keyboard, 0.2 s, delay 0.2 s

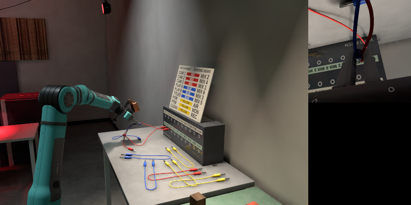R -117 477 1616, 70 67 26, -34 0 94, 14. Camera 604, 0 20 98, 100 1 0

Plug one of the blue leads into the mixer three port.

> a2 r54 w4 i1 l2 x14
